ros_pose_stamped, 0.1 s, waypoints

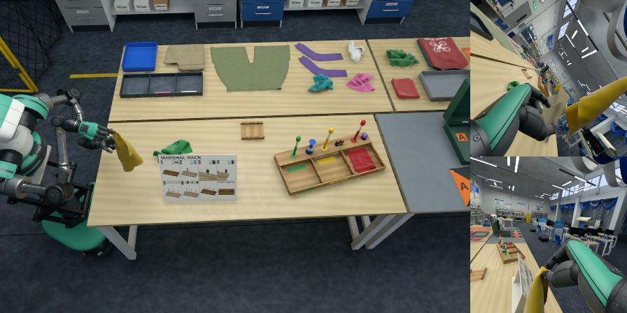R 572 -56 507, 68 20 -71, 66 -58 47, 0, tips 13 39 125, 17 50 125, 6 45 63, -10 43 56, -22 42 50. L 470 65 197, 64 -76 14, -76 -65 -7, 19, tips 15 -23 124, 15 -71 126, 6 -43 74, -10 -41 66, -21 -39 59. Base. Camera 1101 -983 1725, 3 53 -84, 100 -4 0
right_pose: {position: {x: 0.5719, y: -0.0557, z: 0.5070}, orientation: {x: 0.806, y: 0.450, z: 0.374, w: 0.085}}
right_gripper: {position: 0.0000}
right_thumb: {thumb_x: 0.0129, thumb_y: 0.0390, thumb_z: 0.1248}
right_index: {index_x: 0.0170, index_y: 0.0504, index_z: 0.1253}
right_middle: {middle_x: 0.0060, middle_y: 0.0450, middle_z: 0.0626}
right_ring: {ring_x: -0.0104, ring_y: 0.0429, ring_z: 0.0558}
right_little: {little_x: -0.0219, little_y: 0.0418, little_z: 0.0504}
left_pose: {position: {x: 0.4697, y: 0.0652, z: 0.1967}, orientation: {x: 0.583, y: -0.299, z: 0.697, w: 0.293}}
left_gripper: {position: 0.0194}
left_thumb: {thumb_x: 0.0146, thumb_y: -0.0228, thumb_z: 0.1243}
left_index: {index_x: 0.0151, index_y: -0.0711, index_z: 0.1256}
left_middle: {middle_x: 0.0061, middle_y: -0.0434, middle_z: 0.0743}
left_ring: {ring_x: -0.0100, ring_y: -0.0405, ring_z: 0.0662}
left_little: {little_x: -0.0209, little_y: -0.0395, little_z: 0.0593}
base: {forward: 0.0000, left: 0.0000, turn_left: 0.000}

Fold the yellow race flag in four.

right_pose: {position: {x: 0.5713, y: -0.0557, z: 0.5062}, orientation: {x: 0.805, y: 0.452, z: 0.376, w: 0.086}}
right_thumb: {thumb_x: 0.0201, thumb_y: 0.0781, thumb_z: 0.1036}
right_index: {index_x: 0.0248, index_y: 0.0132, index_z: 0.1015}
right_middle: {middle_x: 0.0060, middle_y: 0.0448, middle_z: 0.0632}
right_ring: {ring_x: -0.0106, ring_y: 0.0430, ring_z: 0.0558}
right_little: {little_x: -0.0212, little_y: 0.0412, little_z: 0.0509}
left_pose: {position: {x: 0.4691, y: 0.0543, z: 0.1899}, orientation: {x: 0.578, y: -0.274, z: 0.716, w: 0.280}}
left_gripper: {position: 0.0192}
left_thumb: {thumb_x: 0.0147, thumb_y: -0.0226, thumb_z: 0.1243}
left_index: {index_x: 0.0145, index_y: -0.0709, index_z: 0.1255}
left_middle: {middle_x: 0.0061, middle_y: -0.0433, middle_z: 0.0743}
left_little: {little_x: -0.0212, little_y: -0.0395, little_z: 0.0591}
base: {forward: 0.0000, left: 0.0002, turn_left: 0.000}
